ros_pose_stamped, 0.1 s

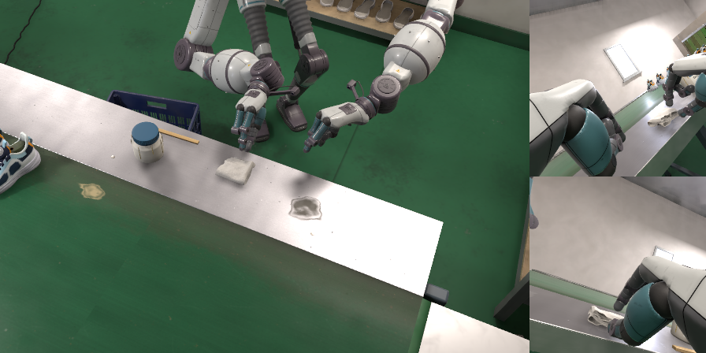R 766 -445 843, 67 -43 -60, 33 -55 77, 6, tips 21 39 153, 23 77 155, 9 54 93. L 871 -299 886, 17 -64 -75, -19 72 -66, 0, tips 30 -55 100, 26 -59 153, 8 -54 93. Camera 1678 -797 1997, -55 25 -80, 37 93 4
right_pose: {position: {x: 0.7663, y: -0.4451, z: 0.8431}, orientation: {x: 0.840, y: 0.311, z: 0.266, w: 0.357}}
right_gripper: {position: 0.0063}
right_thumb: {thumb_x: 0.0211, thumb_y: 0.0389, thumb_z: 0.1532}
right_index: {index_x: 0.0234, index_y: 0.0771, index_z: 0.1552}
right_middle: {middle_x: 0.0087, middle_y: 0.0541, middle_z: 0.0926}
left_pose: {position: {x: 0.8714, y: -0.2987, z: 0.8862}, orientation: {x: -0.122, y: 0.927, z: -0.352, w: 0.045}}
left_gripper: {position: 0.0000}
left_thumb: {thumb_x: 0.0300, thumb_y: -0.0546, thumb_z: 0.0998}
left_index: {index_x: 0.0259, index_y: -0.0593, index_z: 0.1535}
left_middle: {middle_x: 0.0084, middle_y: -0.0540, middle_z: 0.0933}

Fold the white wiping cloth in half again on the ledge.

right_pose: {position: {x: 0.7684, y: -0.4468, z: 0.8484}, orientation: {x: 0.851, y: 0.312, z: 0.249, w: 0.341}}
right_gripper: {position: 0.0093}
right_thumb: {thumb_x: 0.0211, thumb_y: 0.0359, thumb_z: 0.1532}
right_index: {index_x: 0.0224, index_y: 0.0801, index_z: 0.1551}
right_middle: {middle_x: 0.0087, middle_y: 0.0541, middle_z: 0.0927}
left_pose: {position: {x: 0.8716, y: -0.2985, z: 0.8862}, orientation: {x: -0.122, y: 0.927, z: -0.352, w: 0.045}}
left_thumb: {thumb_x: 0.0302, thumb_y: -0.0549, thumb_z: 0.1004}
left_index: {index_x: 0.0258, index_y: -0.0587, index_z: 0.1536}
left_middle: {middle_x: 0.0092, middle_y: -0.0548, middle_z: 0.0931}
